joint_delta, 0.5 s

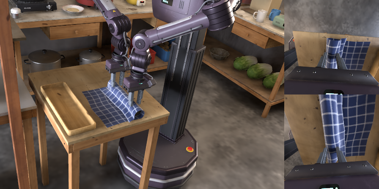R joints 84 22 -111 99 -68 -10 96, 411 -63 54, 1 0 -100, 94 -35 0, 30. L joints 92 21 -122 91 -59 1 51, 469 92 54, 0 0 -100, 94 -34 0, 30. Torso joints 765. Camera 1340 706 774, -70 -47 -54, -61 78 12

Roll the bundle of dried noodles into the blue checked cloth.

R491494503529493483533499 L500527499549499476515499
